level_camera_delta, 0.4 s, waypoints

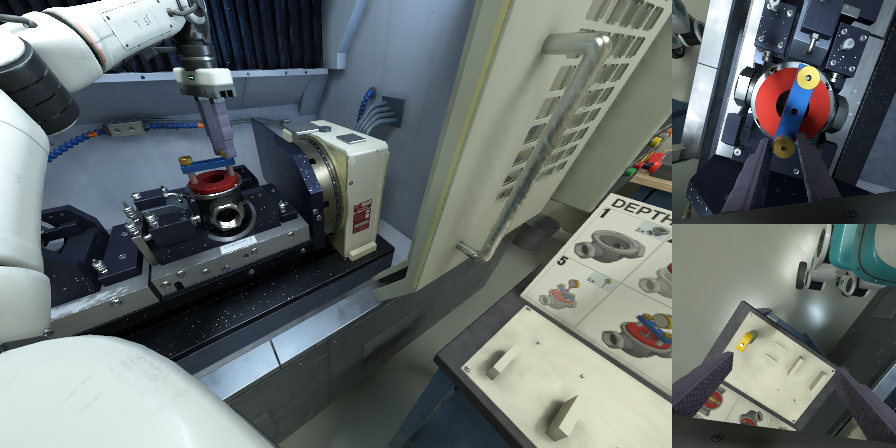R 368 121 -30, 0 100 0, -85 0 52, 128. L -272 184 545, 0 100 0, -84 0 54, 33. Base. Camera 1387, 0 60 80, 100 0 0

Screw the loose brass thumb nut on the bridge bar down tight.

L500501500500501500467 B500500500
